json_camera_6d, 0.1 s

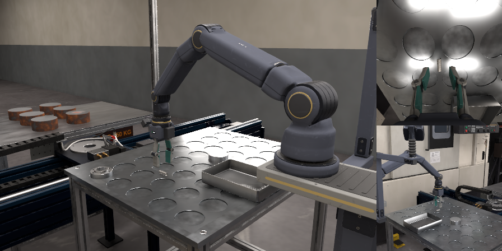R -89 122 1145, 1 97 25, 69 -18 70, 45. Camera 456, -1 -97 -25
{"arm": {"position": [-0.089, 0.122, 1.145], "rotation": [-0.721, -0.167, 0.673, 0.693, -0.182, 0.698], "gripper": 0.045}}

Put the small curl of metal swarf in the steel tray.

{"arm": {"position": [-0.089, 0.126, 1.146], "rotation": [-0.721, -0.168, 0.673, 0.693, -0.182, 0.697], "gripper": 0.045}}
